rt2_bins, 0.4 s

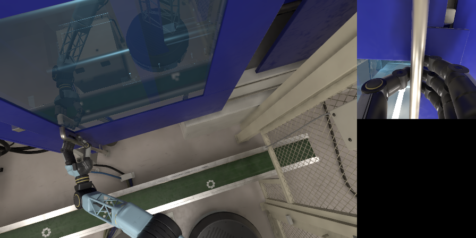R 1103 -248 1100, 70 -71 0, 71 70 0, 2, tips 0 -17 176, 30 9 177, 0 9 177, -30 9 177. Camera 563 -319 2203, 13 -22 -97, -88 -47 -1

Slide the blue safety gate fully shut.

0 127 123 128 127 128 128 216 128 118 128 128 141 129 128 140 128 128 141 129
